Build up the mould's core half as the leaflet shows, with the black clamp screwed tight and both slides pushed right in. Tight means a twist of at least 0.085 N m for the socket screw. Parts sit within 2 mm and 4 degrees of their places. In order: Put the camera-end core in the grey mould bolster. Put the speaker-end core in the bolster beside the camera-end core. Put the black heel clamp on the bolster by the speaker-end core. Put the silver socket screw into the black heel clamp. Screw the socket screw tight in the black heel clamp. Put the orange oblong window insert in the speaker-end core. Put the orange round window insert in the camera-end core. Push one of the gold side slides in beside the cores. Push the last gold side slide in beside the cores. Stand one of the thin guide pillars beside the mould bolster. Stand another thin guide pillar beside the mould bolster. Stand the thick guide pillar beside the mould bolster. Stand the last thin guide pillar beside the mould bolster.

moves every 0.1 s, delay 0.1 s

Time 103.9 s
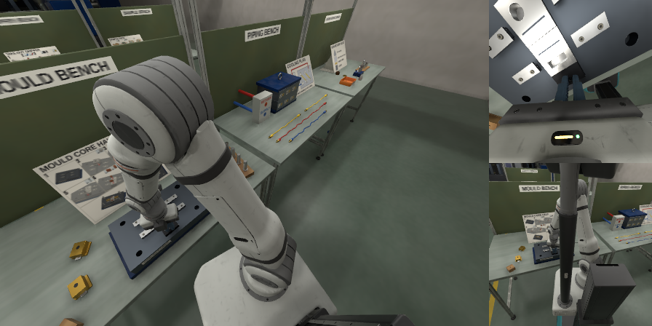C547 R426658315499600501597501525008e475522296 E471547

R501501501500557501500
R501501501500557501500
R501501501500557500500
R501501501500553500500
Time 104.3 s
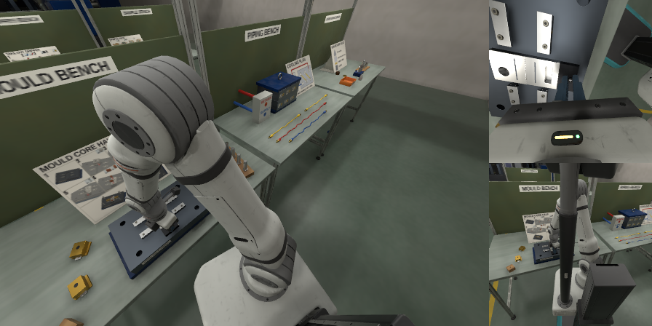C547 R426658315499600501584502446008e475522296 E471547

R501501501500534500500
hold
hold
R501501501500501500500
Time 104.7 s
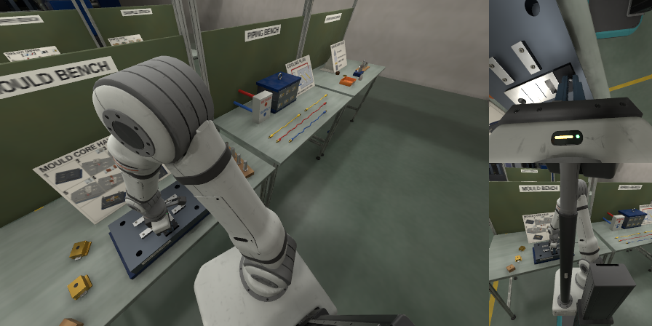C547 R426658315499600501548502412008e475522296 E471547

hold
hold
R501501501500514500500
R501501501500528500500
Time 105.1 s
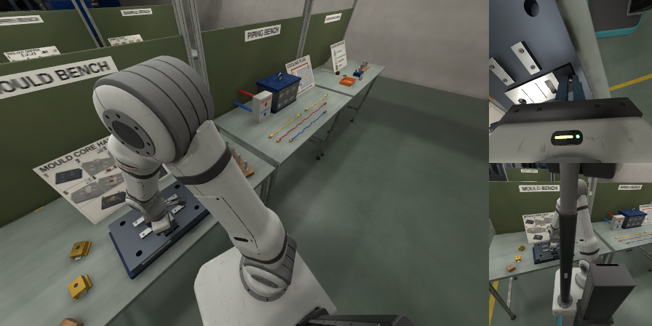C547 R426658315499600501547502412008e475522296 E471547

R501501501500534500500
R501501501500532500500
R500501501500521500500
hold
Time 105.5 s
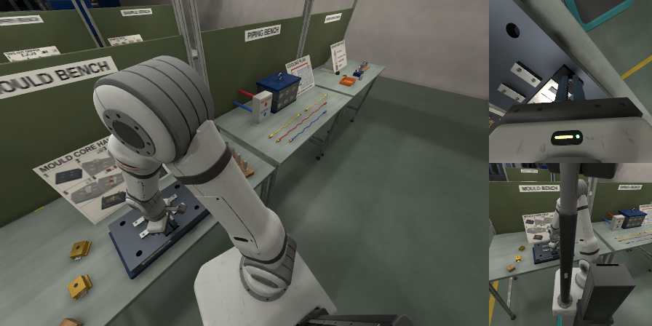C547 R426658315499600501507501400008e475522296 E471547

R500501501
hold
hold
R500501501501501500510
R500501501501500500508
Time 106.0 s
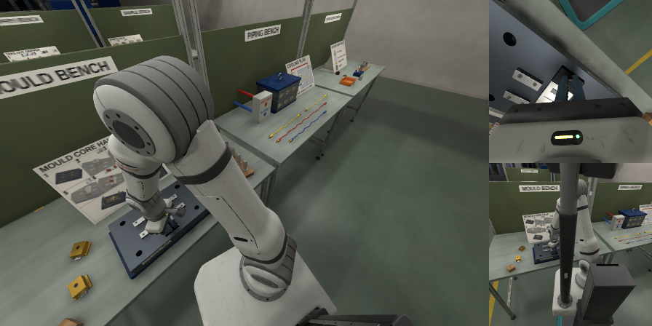C547 R426658315499600501499501400008e475522296 E471547

R500501500500500500500
hold
R500501500500489500500
R500501500500467500500
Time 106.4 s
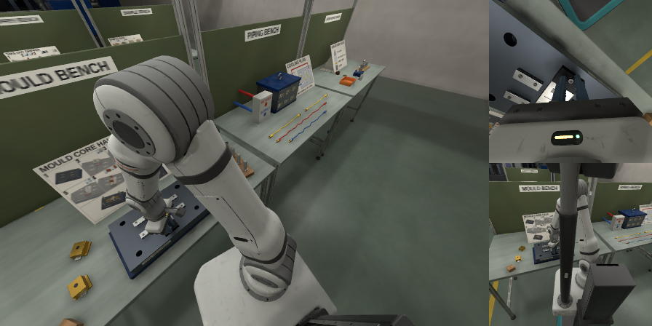C547 R426658315499600501501501400016e475522296 E471547

R500501500501451500500
R501501500501446500500
R501501500501446499500
R501501501500446499500
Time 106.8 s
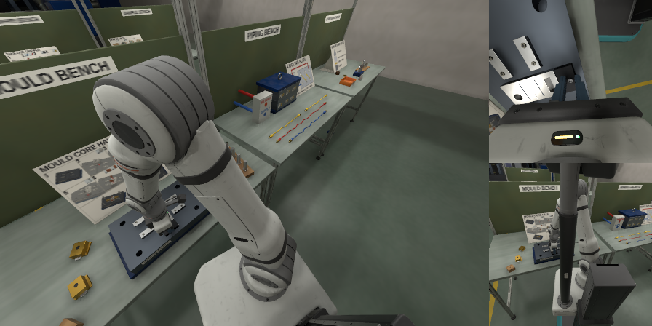C546 R426658315499600501564502424016e475522296 E471547

R500501501500446499500
R501501501500446500500
R501501500500446500500
R501501501500446500500
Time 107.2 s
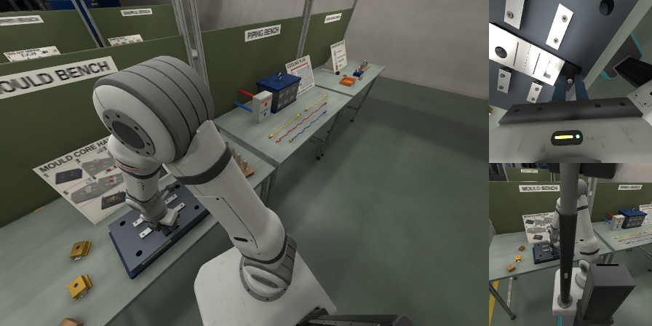C546 R426658315499600501600501492016e475522296 E471547

R500501501501458500500
R499501501501479500500
R499501501500494500500
hold
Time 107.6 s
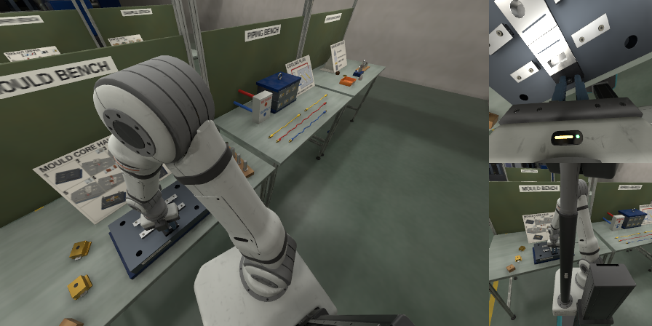C547 R426658315499600501592500539016e475522296 E471547

hold
hold
R499501500501500500484
hold
hold
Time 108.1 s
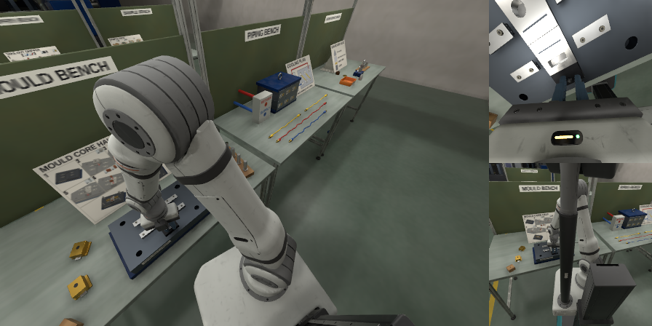C547 R426658315499600501592500540013e475522296 E471547

hold
hold
R501501501500501500500
R501501501500512500500
R501501501500532500500
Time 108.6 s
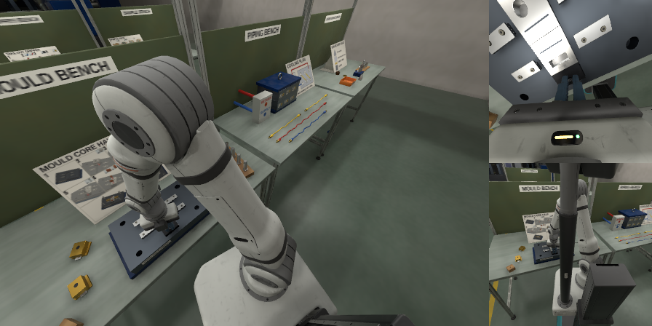C547 R426658315499600501592500540008e475522296 E471547

R501501501499547500500
R501501501499552500500
R501501500500552500500
R501501500500552500500
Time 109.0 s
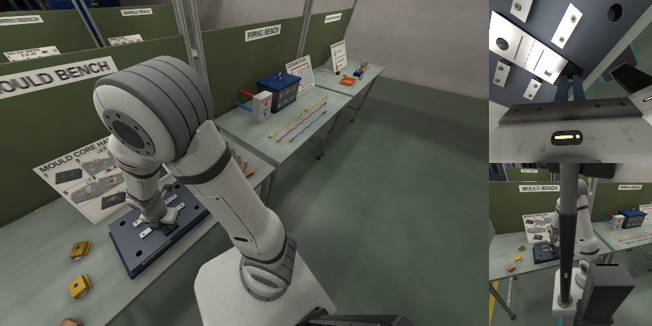C547 R426658315499600501599501484009e475522296 E471547

R501501499500553501500
R501501499500553501500
R500501499500541500500
R500501499500521500500
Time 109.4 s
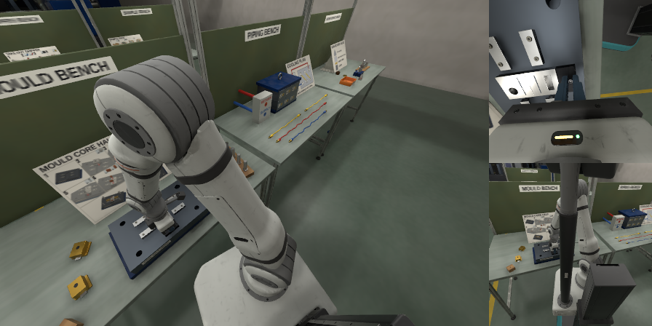C547 R426658315498600501561502421009e475522296 E471547

hold
hold
hold
hold
R500501500499514500500
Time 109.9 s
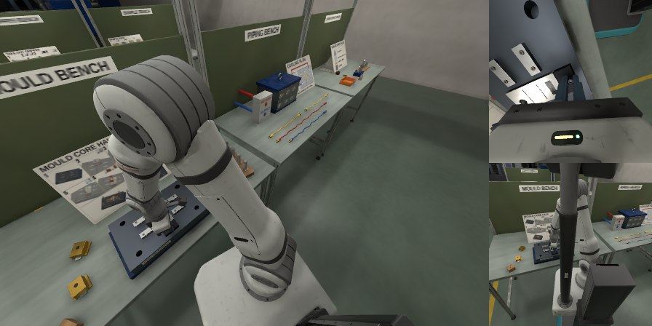C547 R426658315499600502546502411009e475522296 E471547

R500501500499528500500
R500501500500534500500
R499501500500532500500
R499501500500521500500
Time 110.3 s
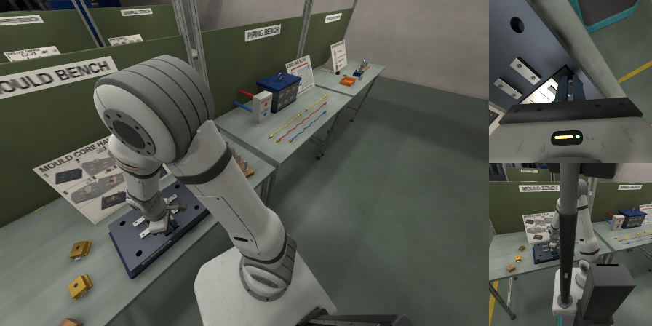C547 R426658315499600501516501401009e475522296 E471547

hold
hold
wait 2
R500501500500500500510
R500501500500500500509
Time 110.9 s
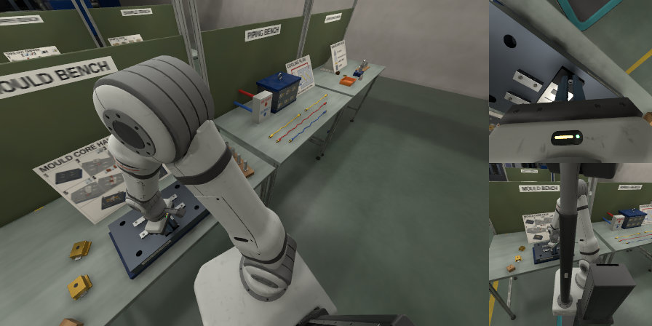C547 R426658315499600501498501400008e475522296 E471547

hold
hold
hold
hold
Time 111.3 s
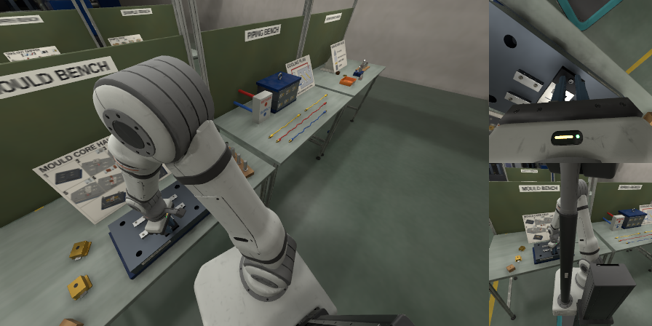C547 R426658315499600501497501400017e475522296 E471547

R499500500
R499497500
R500495500
hold
hold
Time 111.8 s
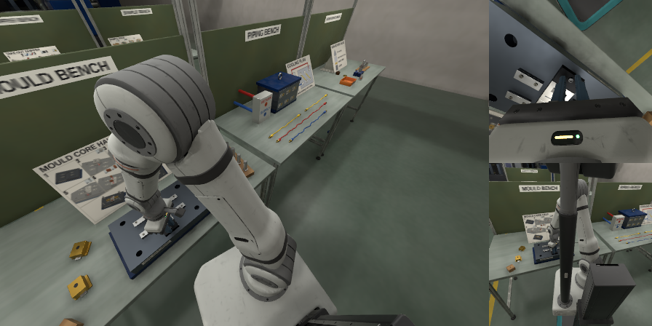C547 R426657315499600501498501400017e476522296 E471547

hold
R499490504501495502534
R498481510501490504500
R496481519502482506500
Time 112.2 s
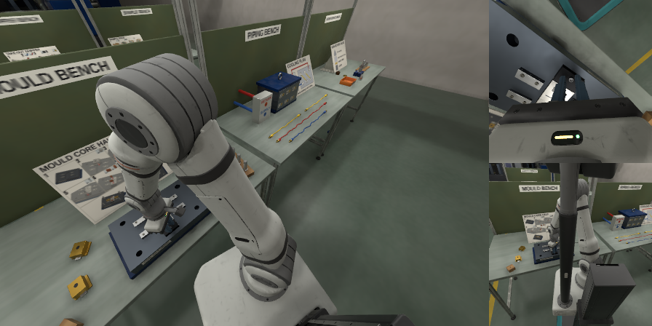C547 R426655316498600502500502400017e478521295 E471547

R493487525504475508500
R492491529506472508500
R494493529507472507500
R494495530509472505500
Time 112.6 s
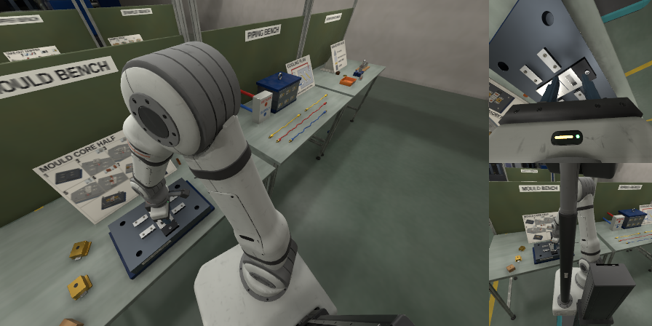C547 R424649325487599504532508406048e484519296 E471547

R493497530510472504500
R493497530511472503500
R494497530512473503500
R495498530512473501500
